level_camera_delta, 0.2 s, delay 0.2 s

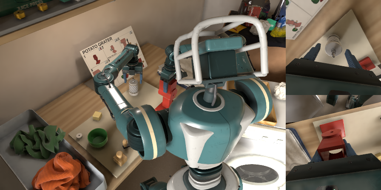R 135 757 853, 0 100 0, -63 0 -78, 56. L -59 826 987, 0 100 0, 100 0 -7, 80. Base. Camera 1753, 0 69 72, 100 0 0

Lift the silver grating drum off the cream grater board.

R500492499500500500486 L501527498500501500500 B500500500
